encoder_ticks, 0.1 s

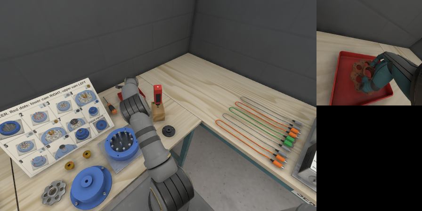R joints 10 59 -23 60 24 26 19, 667 -235 45, 18 16 -97, 67 -74 0, 21, tips 14 16 91, 14 61 92, 5 38 53. Torso joints 515. Base. Camera 1 104 670, 52 -47 -71, -67 -75 0
2157,2716,1785,2728,2322,2345,2267,21,14,16,91,14,61,92,5,38,53,515,0,0,2048

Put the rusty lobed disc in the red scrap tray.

2163,2736,1798,2745,2329,2307,2261,6,15,29,87,16,48,87,5,38,52,515,0,0,2048
